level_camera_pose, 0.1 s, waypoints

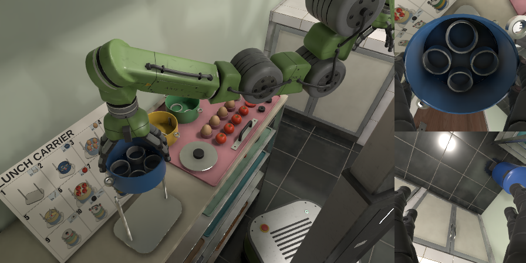R 734 657 1137, 0 100 0, -100 0 7, 126, tips 18 -74 147, 18 74 147, -18 74 147, -18 -74 147. L -148 552 449, 0 100 -1, 98 1 21, 126, tips 18 75 145, 18 -73 146, -18 -73 146, -18 75 145. Base. Camera 859, 0 72 69, 100 0 0
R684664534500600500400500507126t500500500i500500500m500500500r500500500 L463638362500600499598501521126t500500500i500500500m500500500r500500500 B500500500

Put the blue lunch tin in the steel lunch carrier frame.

R684664534499600500400499507126 L463648362499600499598501520118t499476506i501538506m501538506r500459507
